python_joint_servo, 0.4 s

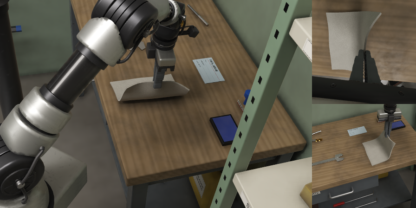R joints -63 44 29 89 -21 50 60, 76 566 931, -5 6 -100, 62 -78 -8, 4. Torso joints 214. Camera 458 -349 1868, -26 64 -72, 88 47 9
arm.servo_j([-1.107, 0.763, 0.498, 1.549, -0.371, 0.873, 1.041])
arm.gripper.move(0.004)
torso.move(0.214)

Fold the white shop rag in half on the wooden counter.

arm.servo_j([-1.106, 0.761, 0.497, 1.553, -0.372, 0.876, 1.040])
arm.gripper.move(0.000)
